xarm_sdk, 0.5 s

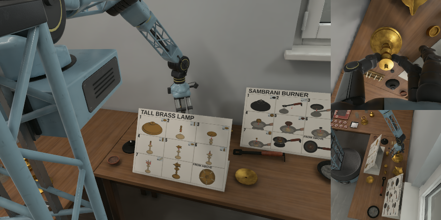R 833 -116 131, 0 0 -100, -90 -43 0, 25, tips 0 -25 175, 30 95 176, 0 24 178, -30 95 176. Camera -279 -336 805, 83 23 -50, 22 -97 -7
arm.set_servo_cartesian([833.5, -116.3, 131.2, -180.0, -0.1, -64.5])
arm.set_gripper_position(142)
arm.move_thumb(0.0, -24.6, 175.2)
arm.move_index(30.3, 95.1, 175.8)
arm.move_middle(0.0, 24.1, 177.6)
arm.move_ring(-30.3, 95.1, 176.2)

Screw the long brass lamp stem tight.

arm.set_servo_cartesian([832.2, -116.7, 128.0, -179.7, 0.1, -69.0])
arm.set_gripper_position(60)
arm.move_thumb(0.0, -5.4, 167.6)
arm.move_index(30.3, 95.2, 175.8)
arm.move_middle(0.0, -4.0, 166.8)
arm.move_ring(-30.3, 95.0, 176.3)
